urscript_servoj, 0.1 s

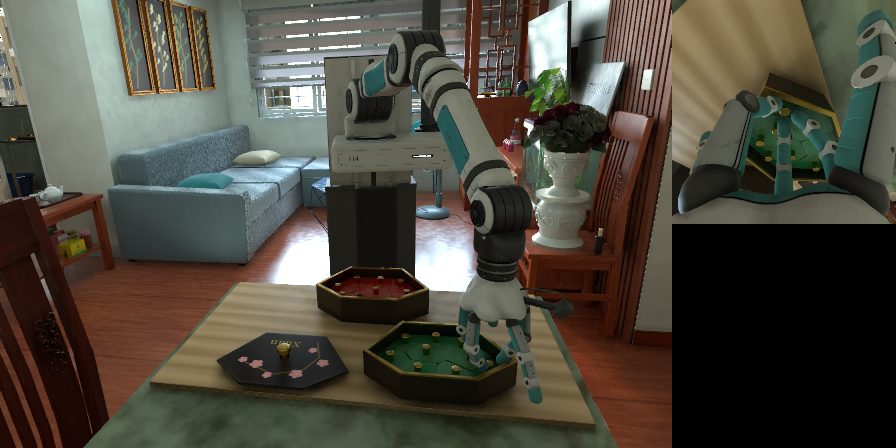R joints -14 68 61 0 50 104, 722 164 68, 0 0 -100, -1 -100 0, 19, tips 0 -17 147, 102 -33 138, 11 14 147, -10 14 147, -101 -33 138. Torso joints 719. Base. Camera 1360 -49 514, -95 -4 -31, -3 100 -5
servoj([-0.2414, 1.1949, 1.0665, -0.0001, 0.8767, 1.8186])
rq_move(224)
set_thumb([0.000, -0.017, 0.147])
set_index([0.102, -0.033, 0.138])
set_middle([0.011, 0.014, 0.147])
set_ring([-0.010, 0.014, 0.147])
set_little([-0.101, -0.033, 0.138])
set_torso([0.719])
set_base([0.000, 0.000, 0.0000])

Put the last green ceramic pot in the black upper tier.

servoj([-0.2306, 1.1260, 1.1272, -0.0014, 0.8858, 1.8041])
rq_move(225)
set_thumb([0.000, -0.018, 0.147])
set_index([0.107, -0.034, 0.134])
set_middle([0.010, 0.013, 0.147])
set_little([-0.106, -0.034, 0.134])
set_base([0.000, 0.000, -0.0001])
